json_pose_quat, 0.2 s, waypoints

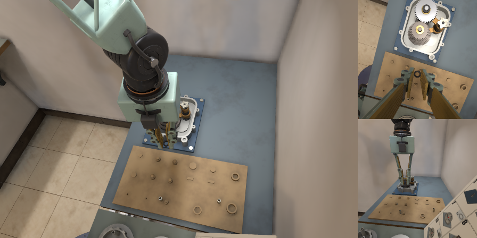R 491 -345 132, -1 -1 -100, 17 -99 1, 19. Camera 213 -510 733, 50 20 -84, 23 -97 -10
{"arm": {"position": [0.491, -0.345, 0.132], "rotation": [0.003, 0.996, 0.086, -0.005], "gripper": 0.019}}

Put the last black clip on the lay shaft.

{"arm": {"position": [0.533, -0.333, 0.141], "rotation": [-0.001, 0.996, 0.086, 0.000], "gripper": 0.015}}
